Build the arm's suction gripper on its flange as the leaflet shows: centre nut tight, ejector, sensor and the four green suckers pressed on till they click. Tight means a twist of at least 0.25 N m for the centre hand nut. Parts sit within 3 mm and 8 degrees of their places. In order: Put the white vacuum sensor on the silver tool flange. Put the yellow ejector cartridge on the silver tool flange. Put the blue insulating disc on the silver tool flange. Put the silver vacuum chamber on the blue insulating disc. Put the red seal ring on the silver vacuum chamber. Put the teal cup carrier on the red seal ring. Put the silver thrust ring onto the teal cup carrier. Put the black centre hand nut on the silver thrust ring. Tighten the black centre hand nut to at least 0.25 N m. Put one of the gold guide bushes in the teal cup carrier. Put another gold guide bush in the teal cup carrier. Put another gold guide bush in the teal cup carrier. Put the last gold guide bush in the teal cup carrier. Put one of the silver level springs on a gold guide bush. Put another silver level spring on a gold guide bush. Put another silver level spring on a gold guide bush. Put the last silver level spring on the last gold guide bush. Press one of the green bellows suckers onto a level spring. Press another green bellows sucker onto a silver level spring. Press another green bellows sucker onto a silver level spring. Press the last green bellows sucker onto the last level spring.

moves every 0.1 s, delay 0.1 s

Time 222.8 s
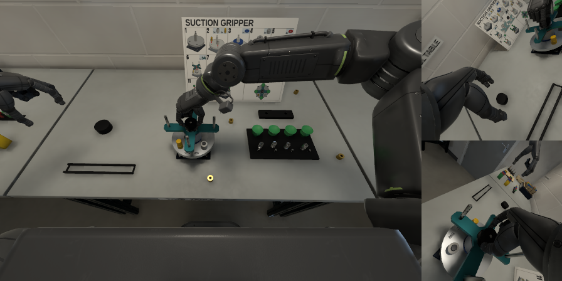C558 R486589324499600500400499503016t512519604i523559605m505536557r492534552l483533547e581531308 L401566315500600500458500409064t512499605i520422605m505422605r491466556l482467550e372554230 E500557

R501499498500517500500t507533487r500500498
R501499501500517500500m500500498r500500498l500500498
R501499502500517500500t510533486m500500498r500500498
R502499502500517500500e494481496
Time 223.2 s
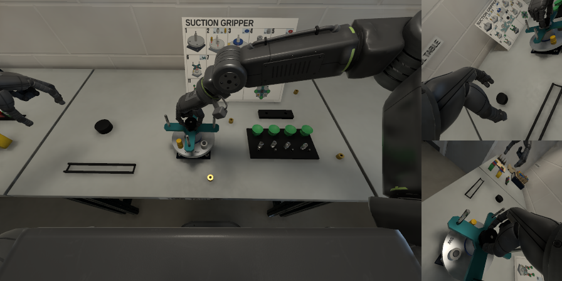C558 R486589324499600500402499521017t510519604i517559605m505536555r492534549l482533545e580526307 L401566315500600500458500409064t512499605i520422605m505422605r491466556l482467550e373554231 E500557

R502499502501518500500
R502499502501518500500t508533486i502467485m500501499r500501499l500501499
R502499502501518500500
R502499502501518500500
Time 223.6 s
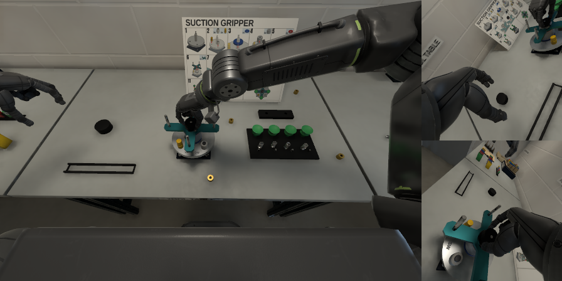C558 R486589324500600500408500539017t513519604i515560605m505537553r492534548l482534544e578521306 L401566315500600500458500409064t512499605i520422605m505422605r491466556l482467550e373554231 E500557

R503499502500518500500
R504499502500518500500
R504499502501515500500r500501499l500501500
R504499502501512500500
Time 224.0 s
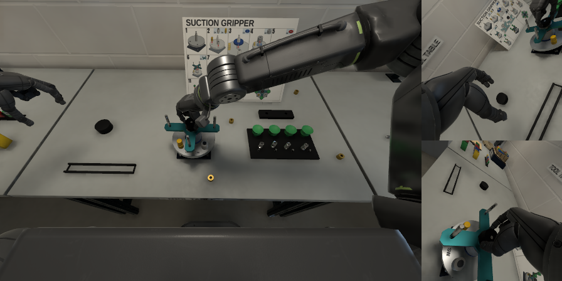C558 R486589324500600500417500555017t515520604i514560605m505537553r492535548l482534543e577520306 L402566315500600500458500409064t512499605i520422605m505422605r491466556l482467550e373554231 E500557

R504499502501509500500
R504499502500508500500
R504499502500507500500t504532487r499501500
R504499502501507500500
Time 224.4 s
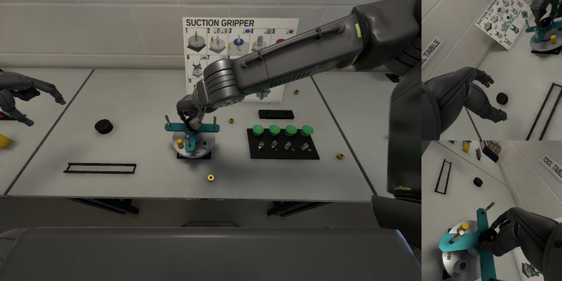C558 R486589324499600500422500562017t515520604i514560605m505537553r492535547l482535543e576520307 L402566315500600500458500409064t512499605i520422605m505422605r491466556l482467550e373554231 E500557

R504499502501507500500
R505499502501507500500
R505499503500508500500
R502500500500499500500
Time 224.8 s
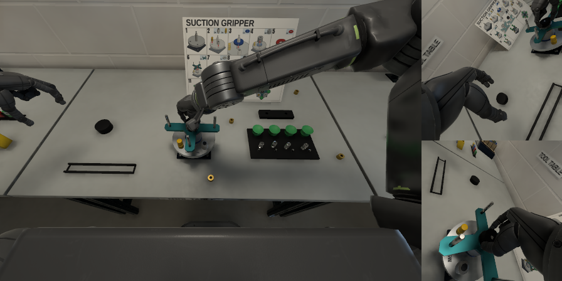C558 R486589324499600500426499567017t514520604i514560605m505537553r491536547l482535543e576520307 L402566315500600500458500409064t512499605i520422605m505422605r491466556l482467550e373554231 E500557

hold
hold
hold
hold
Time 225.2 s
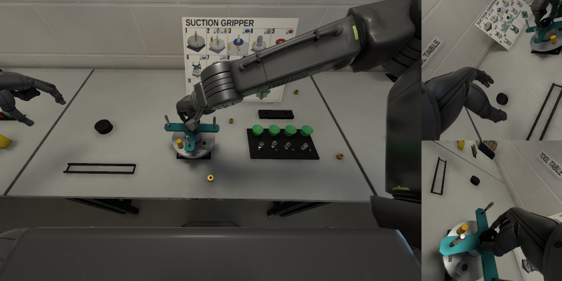C558 R485589323499600500424499565017t514520604i513560605m505537553r491536547l482535543e575520307 L402566315500600500458500409064t512499605i520422605m505422605r491466556l482467550e373554230 E500557

R505499503500499500500t503521494i502479494
R507499505500494499500t500504499i500496499
R507499505500479499500t500499500i500501500
R506500503500462499500t499499500i500501500
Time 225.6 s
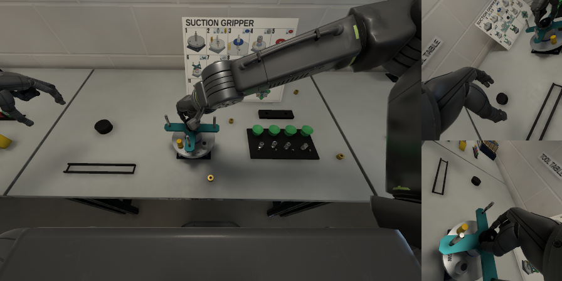C558 R486589324500600500421500562018t515519604i514562605m505537553r491536547l482535543e577520307 L402566315500600500458500409064t512499605i520422605m505422605r491466556l482467550e373554230 E500557

R504500502500449500500t498498500i500501500
R502499501500444501500t499498500
R500498500500455502500t499492500i500503500m500499503r500499502l500499502
R500498498500472503500t499493500i500504500m500499506r500498503l500499503
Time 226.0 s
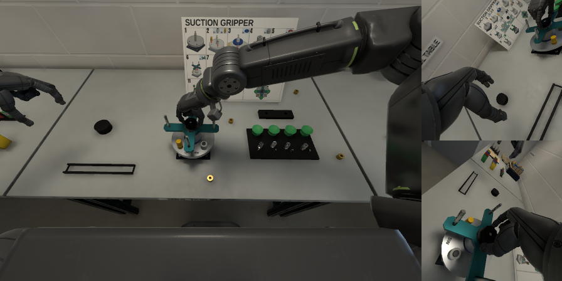C558 R486589325502600500401502514023t514516604i513566606m505537553r491536547l482535543e580529308 L401566315500600500458500409064t512499605i520422605m505422605r491466556l482467550e372554230 E500557

R501499498500487502500t499496500i500504499m500499507r500498506l501498504
R501499498i499501500m500500505l500500503
Ri500498500m500500504l500500501
Rr500500502l500500501
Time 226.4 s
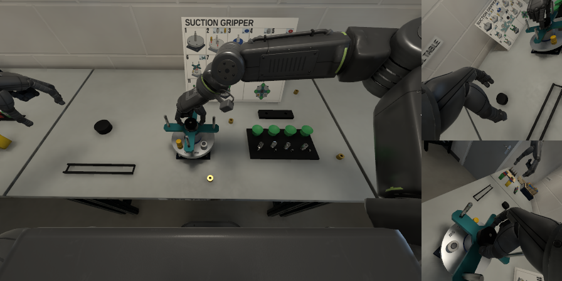C558 R486589324500600500400500497030t513511604i513570605m505536560r491534553l482534547e580532308 L401566315500600500458500409064t512499605i520422605m505422605r491466556l482467550e372554230 E500557

Ri500498500l500500501
Rt500505500i500496500r500500502l501499503
Ri500495500l501499502
Ri500495500
Rt500504500i500499500
